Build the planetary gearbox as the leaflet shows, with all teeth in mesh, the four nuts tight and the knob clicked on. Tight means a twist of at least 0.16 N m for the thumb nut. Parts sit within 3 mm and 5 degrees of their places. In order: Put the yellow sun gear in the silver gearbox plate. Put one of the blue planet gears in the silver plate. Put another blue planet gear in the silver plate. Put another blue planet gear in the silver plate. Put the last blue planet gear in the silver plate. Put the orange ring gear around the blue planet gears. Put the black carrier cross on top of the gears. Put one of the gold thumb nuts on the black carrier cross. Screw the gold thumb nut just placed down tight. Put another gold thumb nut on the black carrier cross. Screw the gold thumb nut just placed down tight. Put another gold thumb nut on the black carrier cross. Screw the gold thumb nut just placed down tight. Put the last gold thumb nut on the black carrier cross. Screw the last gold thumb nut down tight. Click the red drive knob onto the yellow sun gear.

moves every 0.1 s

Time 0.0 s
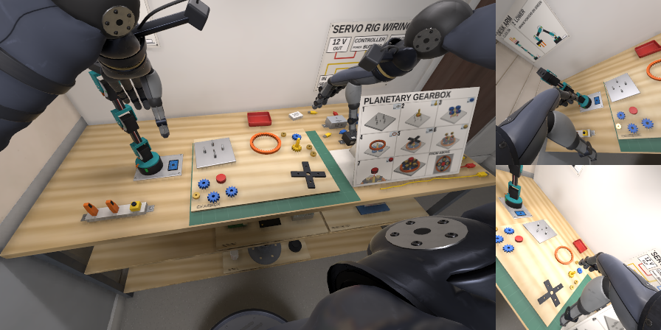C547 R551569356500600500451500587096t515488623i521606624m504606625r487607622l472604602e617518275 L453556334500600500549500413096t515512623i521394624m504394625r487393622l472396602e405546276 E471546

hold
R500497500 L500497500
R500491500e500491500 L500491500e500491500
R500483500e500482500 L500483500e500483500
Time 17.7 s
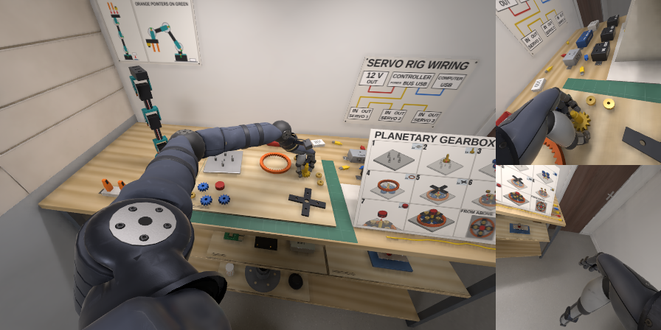C540 R632571194500600500579500562096t515488623i521606624m504606625r487607622l472604602e562520117 L556633395513597480417500444025t516482625i516427626m506456574r490460566l479461560e459576355 E552540

Lt499496500i499505500
Lt499495500i499505500
Lt500496499i500504499
Lt501488498i502512497m500500497r500500498l500499498
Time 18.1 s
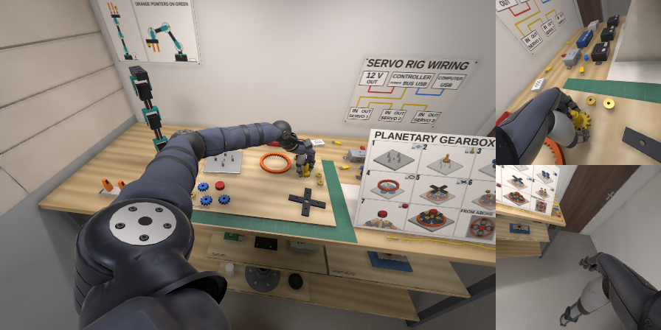C540 R632571194500600500579500562096t515488623i521606624m504606625r487607622l472604602e562520117 L556633395513597480417500444021t515479625i515430626m506456574r490460566l479461560e459576355 E552540

Lt502480495i503520494r500500497l501500497
Lt502478494i503522493m500500497l501500497
Lt502476493i503522493m500500497r500500497l501500497
L501493500t502477494m500500497r500500497
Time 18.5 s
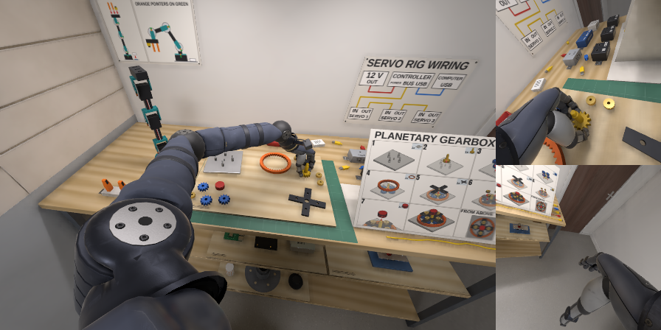C540 R632571194500600500579500562096t515488623i521606624m504606625r487607622l472604602e562520117 L556633395513597480417500444018t515477624i515432625m506456571r490460563l479461556e459576355 E552540

L501481500m500500497l500500498
L494469501500499500500m500500497r500500497l500500498
L482463502
L465468507500498500500m500500497r500500497l500499498
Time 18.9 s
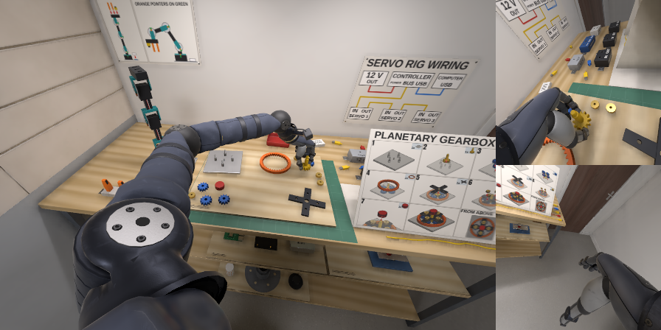C540 R632572194500600500579500562096t515488623i521606624m504606625r487607622l472604602e562520117 L553622395514597480418500443018t515477624i516432625m506456567r491460559l479461554e455572355 E552540

L448483511500497500500e458483493
L438496514500496500500m500500497r499499498l500499498
L435501516499496500500
L436502516499496500500
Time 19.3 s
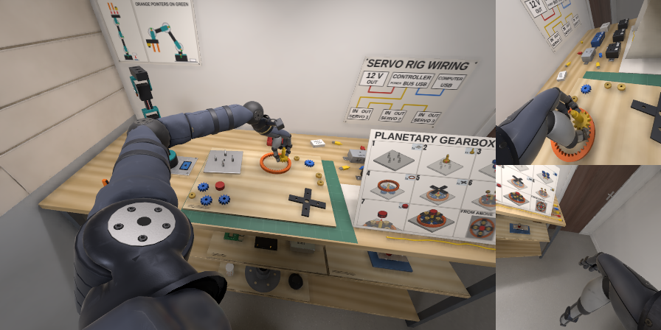C540 R632572194500600500579500562096t515488623i521606624m504606625r487607622l472604602e562520117 L529618401515597481421500439018t515477624i516432625m506456564r490459557l479459552e436566351 E552540

L438501516500496500500m500499499r500498499l500499499
L439501515500496500500
L438500515500495500500
L438500515499496500500
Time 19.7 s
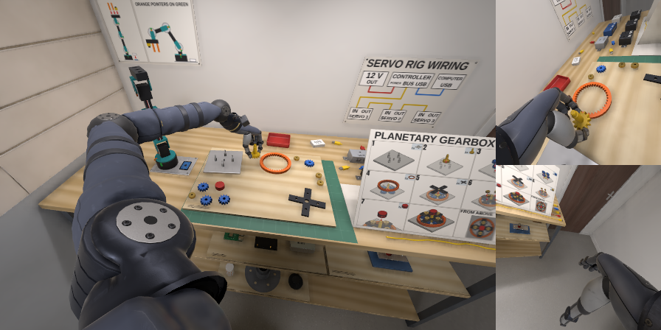C540 R632572194500600500579500562096t515488623i521606624m504606625r487607622l472604602e562520117 L502618408516597482425500434018t515477624i516432625m506455563r490458556l478458551e422559344 E552540

L439499515499496500500
L444501513500497501500
L452505511500498501500
L465511507500498500500
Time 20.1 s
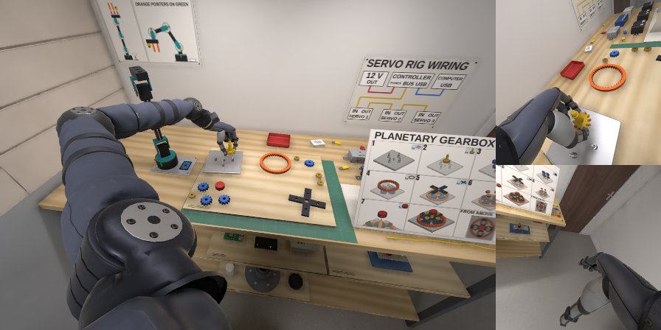C540 R632572194500600500579500562096t515488623i521606624m504606625r487607622l472604602e562520117 L479619413517597483428500430018t515477624i516432625m506455563r490458556l478458551e415554339 E552540

L481516504500499500500
L493515502
L499508501
hold
